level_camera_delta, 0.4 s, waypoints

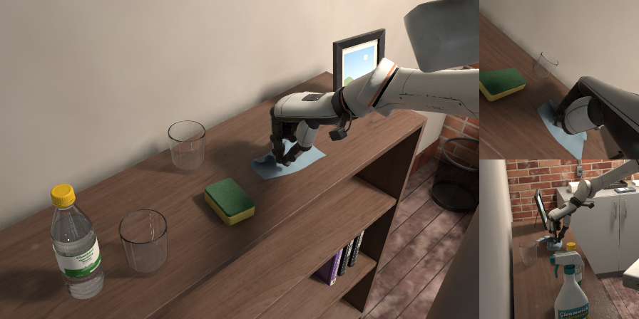R 116 644 832, -14 98 11, -78 -18 60, 0, tips 19 58 177, 24 73 179, 9 64 89, -15 61 79, -31 60 72. Camera 1631, 2 62 79, 100 -3 0

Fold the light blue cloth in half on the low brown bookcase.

R496501487500503500501t504520493i503481492m500500500r500500500l501499501
